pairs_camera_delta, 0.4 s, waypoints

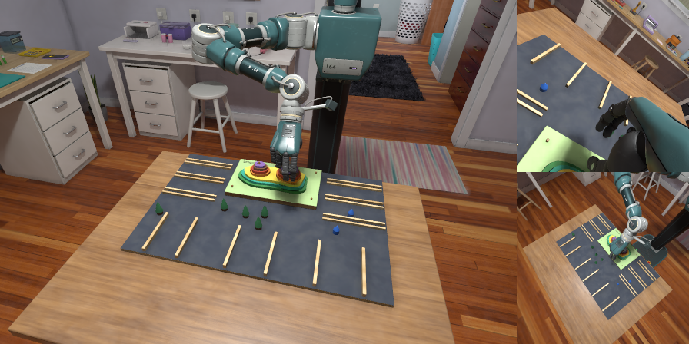R 93 -2 909, 4 80 60, -26 58 -77, 35, tips 15 22 124, 24 72 125, 7 72 126, -10 40 66, -22 39 60. Camera 667, 0 -80 -60

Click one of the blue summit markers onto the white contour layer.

position x=+97 y=+71 z=-75 rotation rx=+0.2 ry=-3.2 rz=+0.5 grip=-1 thumb thumb_x=+0 thumb_y=+0 thumb_z=+0 index index_x=+0 index_y=+0 index_z=+0 middle middle_x=+0 middle_y=+0 middle_z=+0 ring ring_x=+0 ring_y=+0 ring_z=+0 little little_x=+0 little_y=+0 little_z=+0
